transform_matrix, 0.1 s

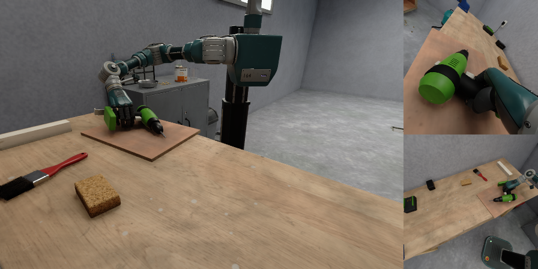R 212 -530 27, 8 8 -99, 88 47 11, 5, tips 16 35 123, 21 55 124, 4 55 124, -12 53 121, -27 54 109. Camera 1047 -353 337, -91 13 -40, 13 99 3
matrix: -0.471 0.878 0.085 0.212 0.881 0.466 0.080 -0.530 0.030 0.112 -0.993 0.027; gripper: 0.005; thumb: 0.016 0.035 0.123; index: 0.021 0.055 0.124; middle: 0.004 0.055 0.124; ring: -0.012 0.053 0.121; little: -0.027 0.054 0.109

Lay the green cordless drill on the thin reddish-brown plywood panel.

matrix: -0.470 0.881 0.054 0.211 0.882 0.467 0.063 -0.531 0.030 0.078 -0.997 0.029; thumb: 0.015 0.034 0.123; index: 0.020 0.055 0.123; middle: 0.004 0.055 0.123; little: -0.028 0.055 0.109
